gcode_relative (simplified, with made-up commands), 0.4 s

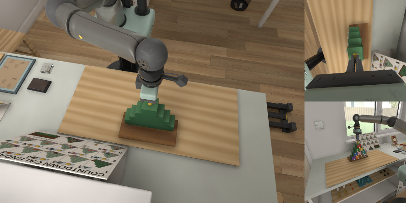R 556 316 248, 0 0 -100, 100 2 0, 3. Base. Camera 855 366 819, -45 -7 -89, -18 98 2

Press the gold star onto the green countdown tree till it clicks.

G91 G1 X-0.5 Y0.2 Z-10.3 A0.6 B0.2 C0.0 S0.0
